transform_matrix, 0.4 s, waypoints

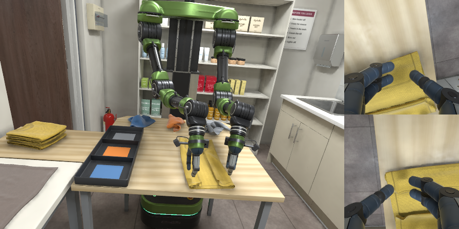R 701 23 66, 0 0 -100, -100 -7 0, 24, tips 0 -21 146, 12 20 147, -12 20 147. L 680 179 67, -1 0 -100, 94 -35 0, 25, tips 0 21 145, 12 -20 147, -12 -20 146. Base. Camera 1375 -103 534, -94 4 -34, 1 100 8
right matrix: 0.068 -0.998 -0.005 0.701 -0.998 -0.068 0.000 0.023 -0.001 0.005 -1.000 0.066; gripper: 0.024; thumb: 0.000 -0.021 0.146; index: 0.012 0.020 0.147; middle: -0.012 0.020 0.147
left matrix: 0.350 0.937 -0.006 0.680 0.937 -0.350 -0.004 0.179 -0.006 -0.004 -1.000 0.067; gripper: 0.025; thumb: 0.000 0.021 0.145; index: 0.012 -0.020 0.147; middle: -0.012 -0.020 0.146
base: 0.000 0.000 0.000

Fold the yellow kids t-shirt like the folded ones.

right matrix: 0.068 -0.997 -0.020 0.720 -0.998 -0.068 -0.001 0.028 0.000 0.020 -1.000 0.043; thumb: 0.000 -0.021 0.145; index: 0.012 0.019 0.147
left matrix: 0.350 0.937 -0.020 0.700 0.937 -0.350 -0.004 0.176 -0.011 -0.018 -1.000 0.043; gripper: 0.024; middle: -0.012 -0.020 0.147
